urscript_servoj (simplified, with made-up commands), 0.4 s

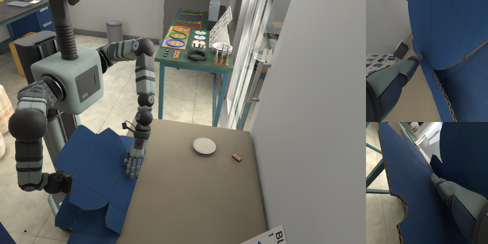R joints 120 39 -35 120 -69 -7 -104, 358 -279 784, 21 27 -94, 56 76 34, 24, tips 47 87 63, 22 120 82, 4 129 86, -15 122 82. L joints 121 -12 38 92 -4 -4 -50, 445 -162 840, 1 -8 -100, -26 96 -8, 24, tips 43 -88 62, 23 -120 82, 4 -129 86, -14 -122 82. Torso joints 656. Base. Camera 809 -748 1628, -23 75 -62, 93 36 9
right: servoj([2.0924, 0.6790, -0.6048, 2.1018, -1.2006, -0.1308, -1.8102])
right: rq_move(178)
right: set_thumb([0.047, 0.087, 0.063])
right: set_index([0.022, 0.120, 0.082])
right: set_middle([0.004, 0.129, 0.086])
right: set_ring([-0.015, 0.122, 0.082])
left: servoj([2.1082, -0.2015, 0.6685, 1.6067, -0.0783, -0.0665, -0.8658])
left: rq_move(179)
left: set_thumb([0.043, -0.088, 0.062])
left: set_index([0.023, -0.120, 0.082])
left: set_middle([0.004, -0.129, 0.086])
left: set_ring([-0.014, -0.122, 0.082])
set_torso([0.656])
set_base([0.000, 0.000, 0.0000])

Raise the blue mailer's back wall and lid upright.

right: servoj([2.0719, 0.6860, -0.5881, 2.0838, -1.1923, -0.1256, -1.8075])
right: rq_move(182)
right: set_index([0.022, 0.120, 0.081])
right: set_middle([0.004, 0.126, 0.089])
left: servoj([2.1011, -0.2122, 0.6651, 1.5989, -0.0692, -0.0620, -0.8619])
left: set_thumb([0.041, -0.088, 0.064])
left: set_index([0.023, -0.120, 0.081])
left: set_middle([0.004, -0.129, 0.085])
set_base([0.000, 0.000, 0.0002])
